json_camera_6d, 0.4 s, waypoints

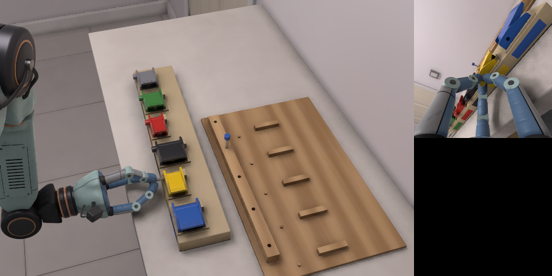R -113 88 948, 96 -22 19, 1 68 73, 2, tips 0 -9 145, 7 4 145, -9 4 145. Base. Camera 794, 0 -69 -73
{"arm": {"position": [-0.113, 0.088, 0.948], "rotation": [0.290, 0.697, -0.656, 0.012, 0.683, 0.730], "gripper": 0.002, "thumb": [0.000, -0.009, 0.145], "index": [0.007, 0.004, 0.145], "middle": [-0.009, 0.004, 0.145]}, "base": [0.000, 0.000, 0.000]}

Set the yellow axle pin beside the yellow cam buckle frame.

{"arm": {"position": [-0.106, 0.086, 0.950], "rotation": [0.286, 0.693, -0.662, 0.011, 0.689, 0.725], "gripper": 0.000, "thumb": [-0.001, -0.003, 0.141], "index": [0.000, 0.000, 0.141], "middle": [-0.001, -0.001, 0.140]}, "base": [0.000, 0.000, 0.000]}
